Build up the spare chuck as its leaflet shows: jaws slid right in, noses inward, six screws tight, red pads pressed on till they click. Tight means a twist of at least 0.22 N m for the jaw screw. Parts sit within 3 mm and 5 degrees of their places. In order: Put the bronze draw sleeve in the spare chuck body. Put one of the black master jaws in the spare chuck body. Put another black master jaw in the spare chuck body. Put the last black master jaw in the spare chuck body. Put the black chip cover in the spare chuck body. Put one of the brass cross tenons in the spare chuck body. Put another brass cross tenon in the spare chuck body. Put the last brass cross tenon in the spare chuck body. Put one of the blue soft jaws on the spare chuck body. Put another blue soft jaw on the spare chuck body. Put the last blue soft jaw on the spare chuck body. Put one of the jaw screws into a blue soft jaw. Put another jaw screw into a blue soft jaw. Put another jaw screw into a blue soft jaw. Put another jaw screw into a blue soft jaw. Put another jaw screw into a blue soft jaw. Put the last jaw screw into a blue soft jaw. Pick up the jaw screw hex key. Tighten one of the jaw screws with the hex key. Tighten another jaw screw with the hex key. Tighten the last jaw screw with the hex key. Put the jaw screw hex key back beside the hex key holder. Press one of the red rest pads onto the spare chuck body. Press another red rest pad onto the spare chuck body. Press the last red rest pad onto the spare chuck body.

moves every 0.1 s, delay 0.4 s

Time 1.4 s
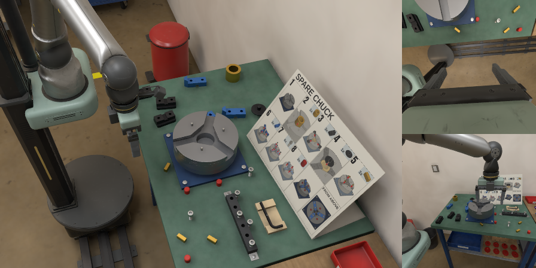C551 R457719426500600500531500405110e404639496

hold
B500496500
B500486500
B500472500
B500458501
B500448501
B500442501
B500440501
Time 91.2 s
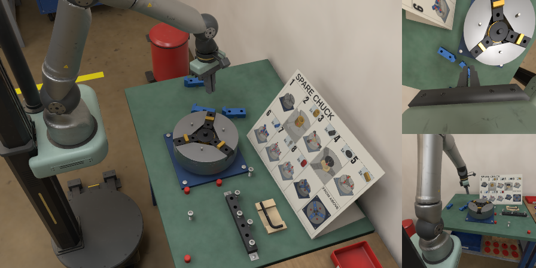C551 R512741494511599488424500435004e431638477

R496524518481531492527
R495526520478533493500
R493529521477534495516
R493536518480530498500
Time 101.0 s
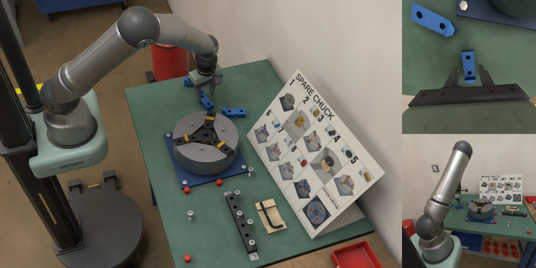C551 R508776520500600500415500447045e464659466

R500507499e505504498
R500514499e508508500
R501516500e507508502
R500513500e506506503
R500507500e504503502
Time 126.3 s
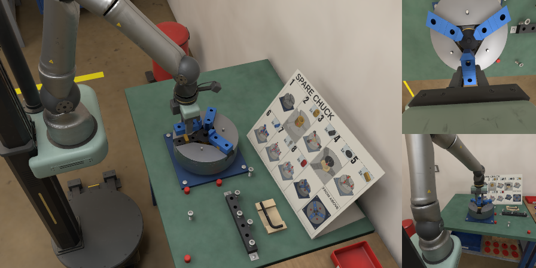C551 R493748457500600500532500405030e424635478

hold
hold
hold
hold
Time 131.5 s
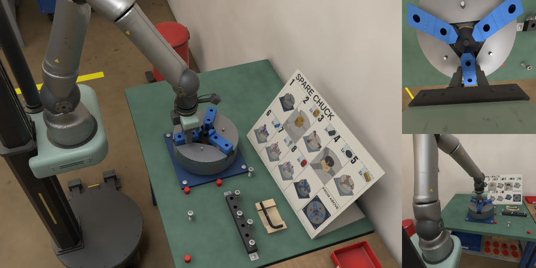C551 R493757457500600500531500405030e430637480

hold
hold
R500501500
hold
hold
R500500500
hold
hold
hold
R500500500500500500510
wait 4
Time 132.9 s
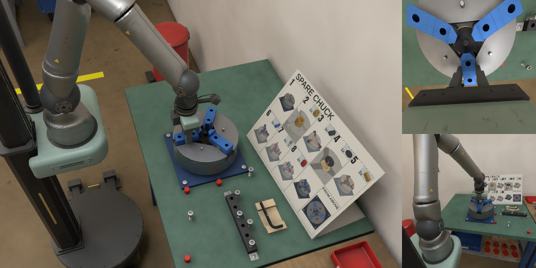C551 R493757457500600500531500405040e430637480

hold
R500493500
R501484500
R508476498
R519473494500500500497
R532481490
R542492486500500500497
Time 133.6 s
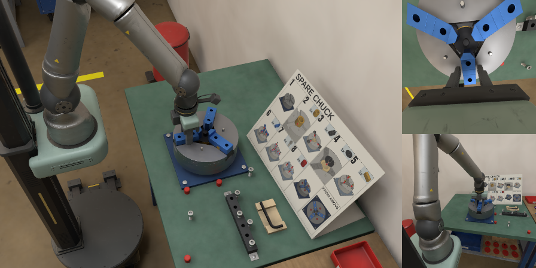C551 R493756457500600500531500405040e429637480

R552498483
R556499482500500500497
R557500482
R556503482
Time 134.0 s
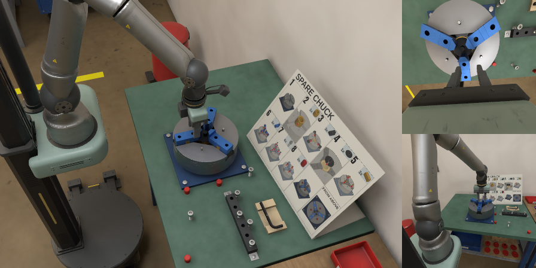C551 R504745454500600500531500405034e434639480

R550512483
R542523486500500499497
R529534491
R517540494e524525498
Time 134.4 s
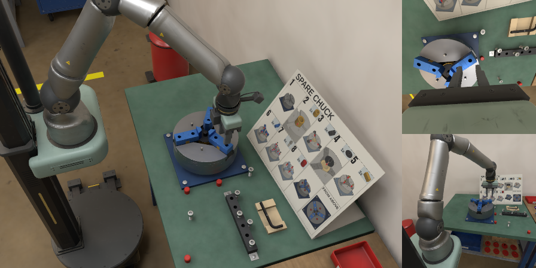C551 R525745447499600500531500405031e450648480

R507541498
R502538500
R500527500
R500517500
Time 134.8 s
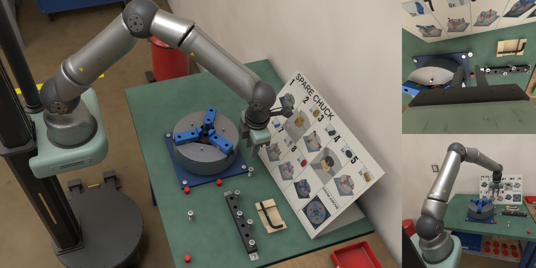C551 R544756440499600500531500405028e470664476

R499508500
hold
hold
hold
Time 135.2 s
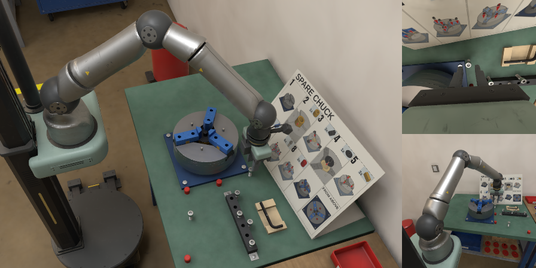C551 R545770440500600500531500405028e474669476

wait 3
R500505501
R500510501
R500512501
R500510500
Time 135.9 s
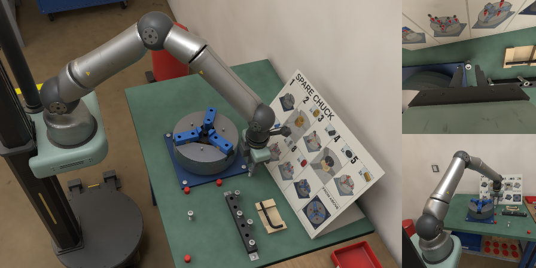C551 R545772440500600500531500405028e474669476

R500505500
hold
R500500500500500500472
hold
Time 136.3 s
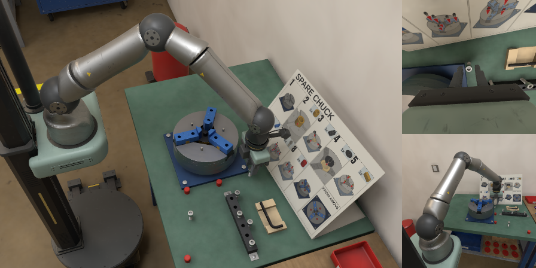C551 R545776440500600500531500405028e475671475

hold
hold
hold
hold
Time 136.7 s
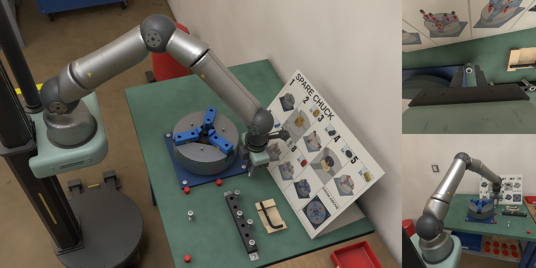C551 R545776440500600500531500405014e475671475

R500492500
R500481500
R500463500
R499449501
R493443503
R486445505e475474507
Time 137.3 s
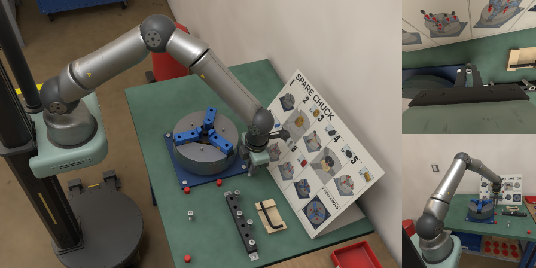C551 R545774440500600500531500405013e474669476

R472455509
R462468513
R462483513
R469496511
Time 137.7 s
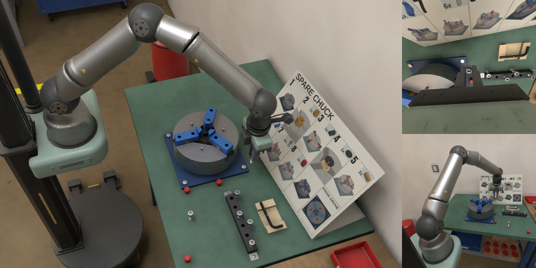C551 R543752441501600500531499405013e465659477

R482507507
R493511502
R499509500
hold
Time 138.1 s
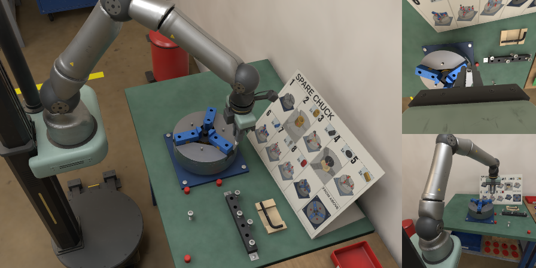C551 R529740446501600500531499405013e452649480

hold
hold
hold
hold
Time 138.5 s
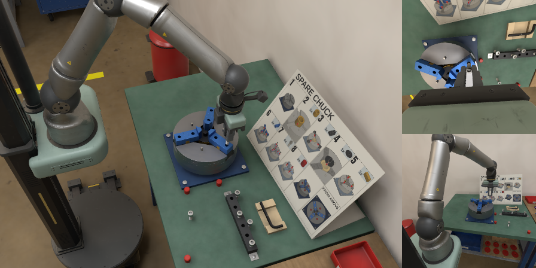C551 R525744447500600500531500405013e449647480

hold
R500501500
R499503500
R499505500
R500506500
R500506500
R500505500
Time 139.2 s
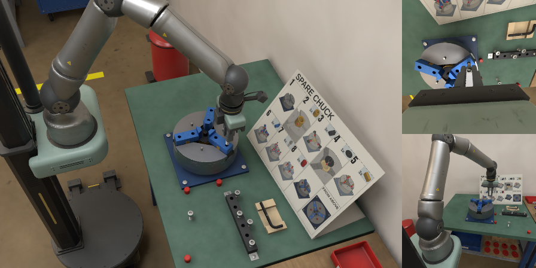C551 R525744447500600500531500405013e449647480

R500505500
R500506500
R500506500
R500505500
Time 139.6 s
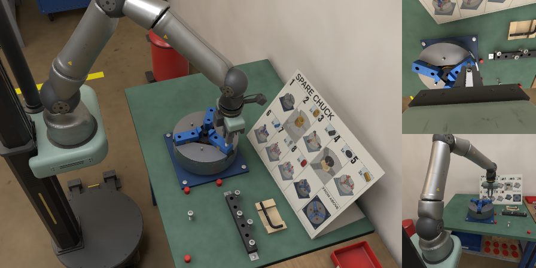C551 R524747447500600500531500405013e450648480

R500505500
R500505500
R500504500
hold
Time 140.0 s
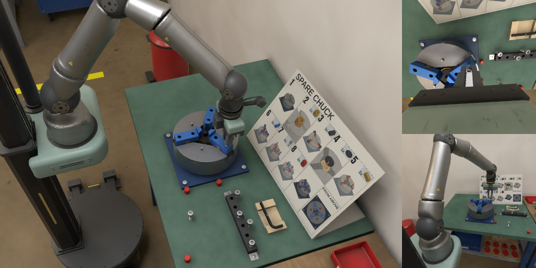C551 R524749447500600500531500405013e451648480

hold
R499501500500500500510
R499501500500500500509
hold
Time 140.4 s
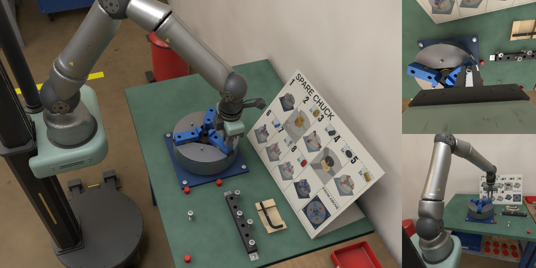C551 R524751447500600500531500405013e452649480

hold
hold
hold
R501492499
R501484497
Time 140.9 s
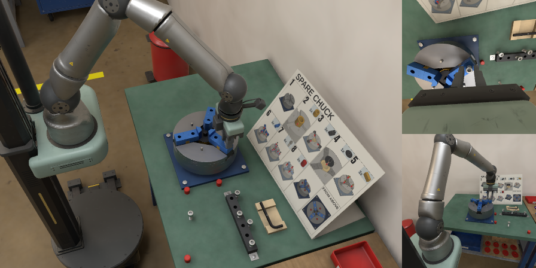C551 R524751447500600500531500405022e452649480

R504485487
R507494476501500500503
R511509465
R513523459500500500500
R514532456e531526482
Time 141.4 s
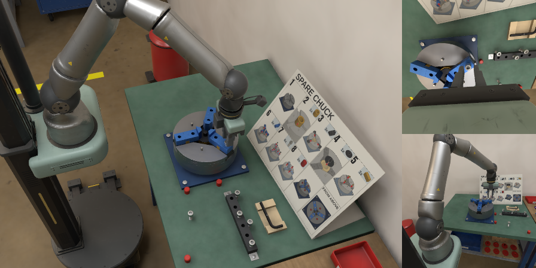C551 R525747446500600500531500405022e451648480

R513536458
R509538470
R505538482500500500503
R502529492
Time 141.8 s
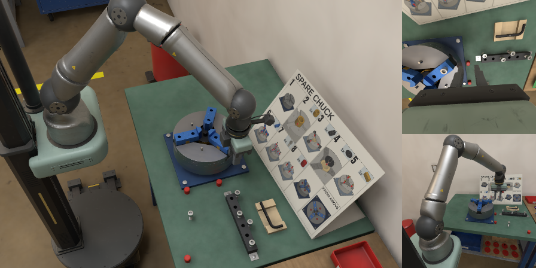C551 R530754428500600500531500405025e462656472

R501518498
R500508500
hold
hold
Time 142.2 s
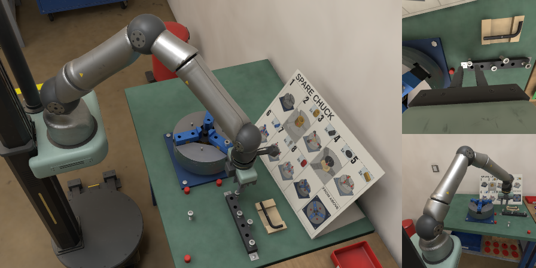C551 R533770418499600501531501405028e471666465

hold
hold
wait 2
R500505501
R500510501
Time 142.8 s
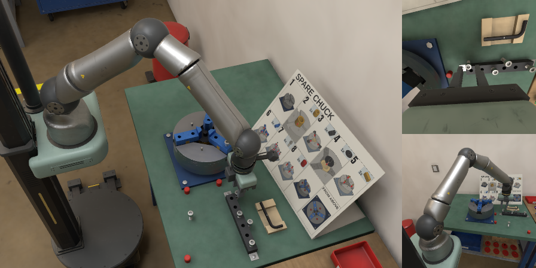C551 R533772418500600500531500405028e471666465

R500512501
R499510500
hold
R500501501
R500500501500500499472
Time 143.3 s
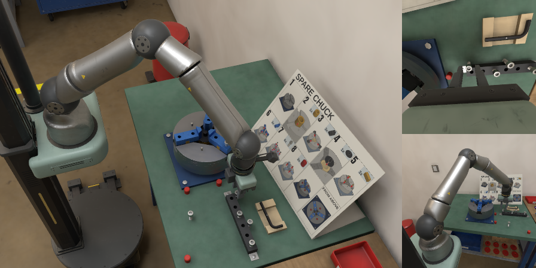C551 R533775419500600500531501405028e472668464

hold
hold
hold
hold
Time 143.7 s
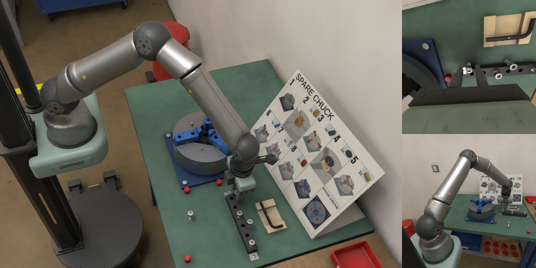C551 R533777419500600500531500405027e473668464

hold
R501492500
R500480500
R499463500
R498451502
R491446510500500501500
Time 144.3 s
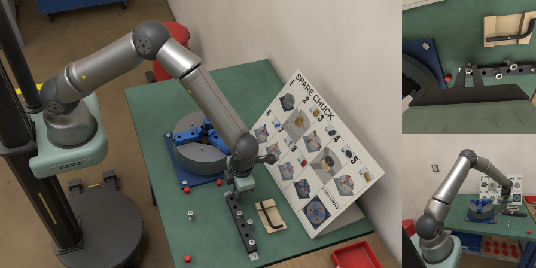C551 R533776419500600500531500405015e472667464

R483448520e470470519
R473459531
R465473540
R460483545
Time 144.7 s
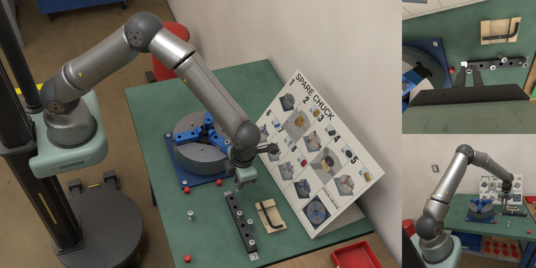C551 R532759419501600500531500405015e464658467

R459487546
R461489544
R463492541
R470500534
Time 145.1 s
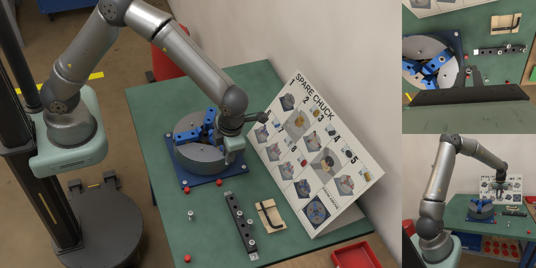C551 R519743434501600500531500405015e445644476

R478508526
R488513515
R495513506
R499508501
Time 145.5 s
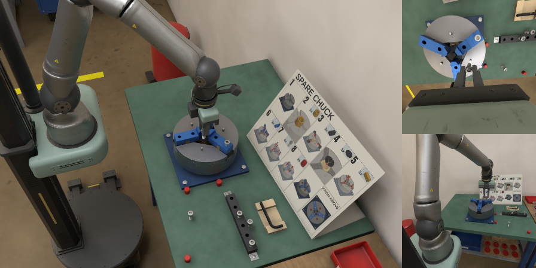C551 R503739453501600500531500405015e426636478

R500503500
hold
hold
hold
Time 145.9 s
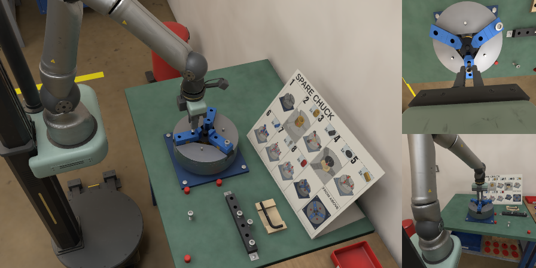C551 R498744458500600500531500405015e425636479

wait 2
R500501500
R500503500
R500505501
R500506500
R499506500
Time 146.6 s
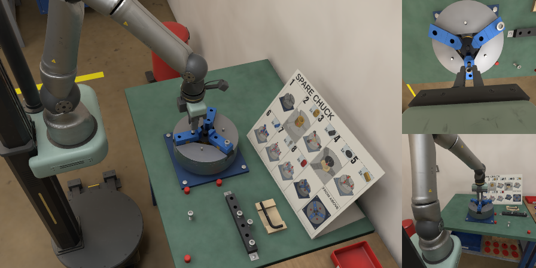C551 R498744458500600500531500405015e426636479

R500505500
R500505500
R500506500
R500506500
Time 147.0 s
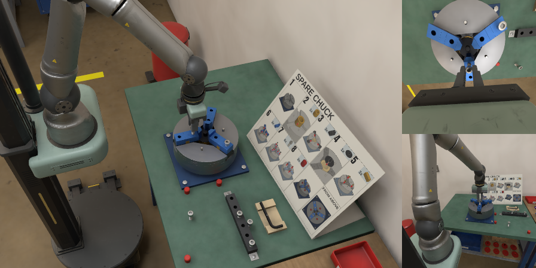C551 R498747459500600500531500405015e427636479

R500505500
R500505500
R500505500
R500504500
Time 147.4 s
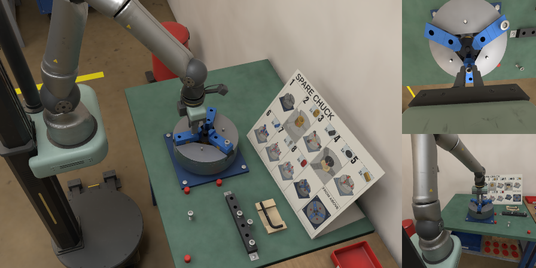C551 R498749459500600500531500405015e429637480

hold
R500501501499500500500
hold
hold
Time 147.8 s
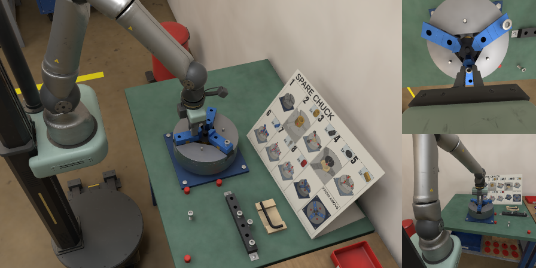C551 R498751458500600500531500405015e430637480

R500500500
hold
hold
hold
